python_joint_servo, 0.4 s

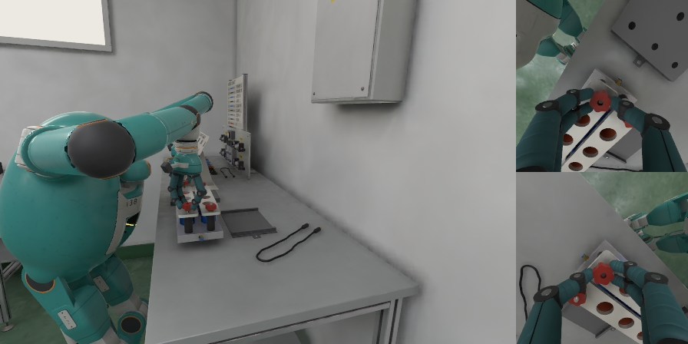R joints 95 67 -58 128 103 -96 -69, 358 -154 132, -1 1 -100, -89 46 1, 21, tips 0 -19 145, 12 18 146, -12 19 146. L joints 122 62 -83 138 -70 77 149, 284 95 133, -1 -1 -100, 64 77 -1, 21, tips 0 19 145, 12 -19 146, -12 -19 146. Torso joints 455. Base. Camera 538 -879 390, 2 98 -22, 100 -1 2
right.servo_j([1.657, 1.166, -1.012, 2.226, 1.803, -1.683, -1.204])
right.gripper.move(0.021)
right.move_thumb(0.000, -0.019, 0.145)
right.move_index(0.012, 0.018, 0.146)
right.move_middle(-0.012, 0.019, 0.146)
left.servo_j([2.127, 1.080, -1.443, 2.404, -1.213, 1.339, 2.602])
left.gripper.move(0.021)
left.move_thumb(0.000, 0.019, 0.145)
left.move_index(0.012, -0.019, 0.146)
left.move_middle(-0.012, -0.019, 0.146)
torso.move(0.455)
base.move(0.000, 0.000, 0.000)

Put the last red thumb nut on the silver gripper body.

right.servo_j([1.660, 1.169, -1.026, 2.237, 1.788, -1.673, -1.000])
right.gripper.move(0.006)
right.move_thumb(0.000, -0.004, 0.139)
right.move_index(0.012, 0.007, 0.142)
right.move_middle(-0.012, 0.006, 0.142)
left.servo_j([2.101, 1.069, -1.426, 2.411, -1.240, 1.352, 2.432])
left.gripper.move(0.006)
left.move_thumb(0.000, 0.003, 0.139)
left.move_index(0.012, -0.007, 0.142)
left.move_middle(-0.012, -0.005, 0.141)
